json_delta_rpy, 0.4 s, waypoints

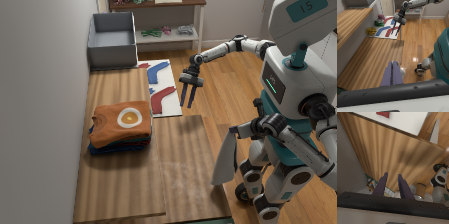R 461 -274 910, 33 62 -72, -91 0 -42, 36. L 358 165 1134, 22 -67 -71, -95 -31 0, 4. Base. Camera 751 1005 2006, -11 -74 -66, -99 15 0

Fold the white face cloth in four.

{"right": {"position": {"x": -0.1, "y": -0.1, "z": 0.2}}, "left": {"position": {"x": 32.0, "y": -30.2, "z": -22.9}, "rotation": {"roll": 0.0, "pitch": -0.1, "yaw": 0.1}, "grip": 0.01}}
